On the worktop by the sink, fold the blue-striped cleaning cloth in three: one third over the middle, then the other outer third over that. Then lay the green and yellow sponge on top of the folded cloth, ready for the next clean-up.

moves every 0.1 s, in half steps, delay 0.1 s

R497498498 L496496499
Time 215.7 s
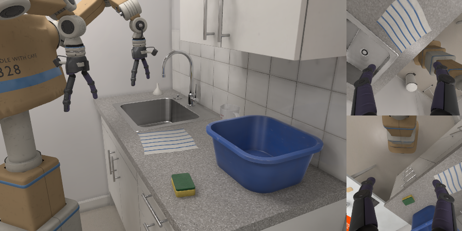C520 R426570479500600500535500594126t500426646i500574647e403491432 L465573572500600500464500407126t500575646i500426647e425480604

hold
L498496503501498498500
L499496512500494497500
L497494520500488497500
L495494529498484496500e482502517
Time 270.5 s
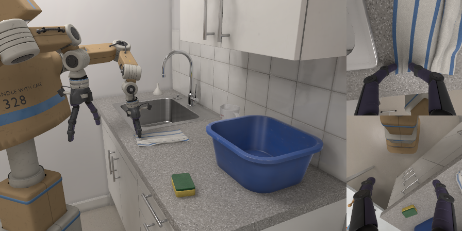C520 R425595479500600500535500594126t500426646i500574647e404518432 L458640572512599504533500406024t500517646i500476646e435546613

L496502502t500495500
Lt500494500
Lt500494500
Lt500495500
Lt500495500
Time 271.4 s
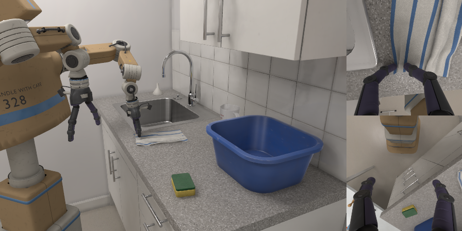C520 R425595479500600500535500594126t500426646i500574647e404518432 L458640572512599504534500406013t500505646i500475646e435546614

Lt500496498i500507498
Lt500487492i500523492
Lt500479486i500537483
Lt500479485i500535481
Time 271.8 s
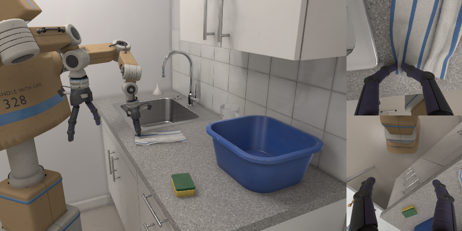C520 R425595479500600500535500594126t500426646i500574647e404518432 L458641573511599504534500406001t500499643i500481644e435546613

L497496498t500479486i500534482
hold
Lt500483490i500527488
Lt500489494i500518493
Lt500492496i500514495
Li500514495
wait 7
L498488496
L498476493500502500500
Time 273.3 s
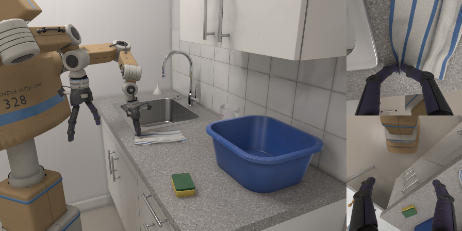C520 R425595479500600500535500594126t500426646i500574647e404518431 L458641573511599504534500406000t500499644i500483645e435546613

L501462483500504500500
L502456471501506498500
L503458460501510498500t500490495i500517494
L506468452501512498500t500491496i500515495
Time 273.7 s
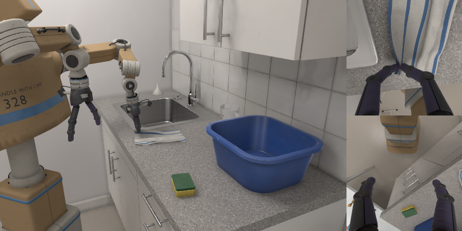C520 R425595479500600500535500594126t500426646i500574647e404518431 L459634569512599504531500405000t500499644i500483645e436543612

L507480445501514498500
L508490443501514498500t500490495
L507504445498514499500i500516494
L506516449498512499500
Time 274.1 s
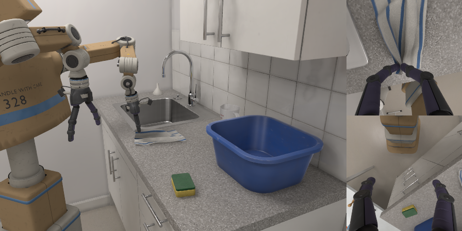C520 R426595479500600500535500594126t500426646i500574647e404518431 L461630559514599504522501402000t500499644i500483645e444540603

L503522462500508497500t500489494i500518493
L501524476500506497500t500490495i500516494
L498520486
L499514494
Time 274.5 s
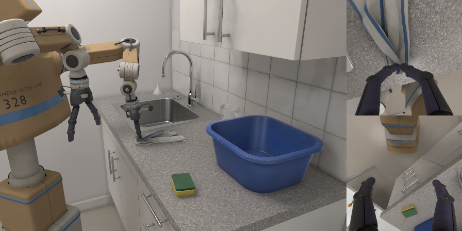C520 R426595479500600500535500594126t500426646i500574647e404518432 L462635550515599502515500401000t500498644i500483645e449542595

L497506498
Li500517494
hold
hold
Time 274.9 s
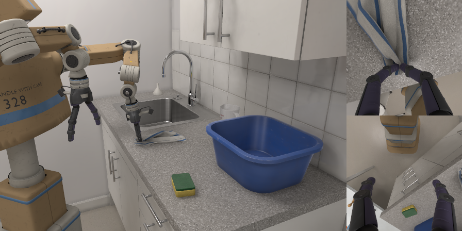C520 R425595479500600500535500594126t500426646i500574647e404518432 L462637550515599502514500401000t500498644i500482645e450543594

hold
Lt500489494
hold
hold
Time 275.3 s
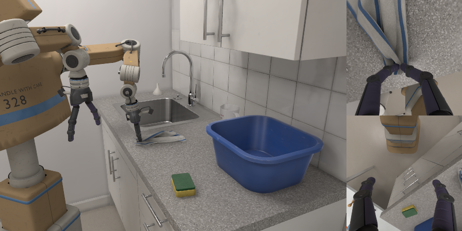C520 R426595479500600500535500594126t500426646i500574647e404518431 L462637550515599502514500401000t500498644i500483646e450543595

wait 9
Lt500495497i500514495
Lt500510500i500504498
Lt500523502i500494501
Lt500524501i500490501
Lt500521501
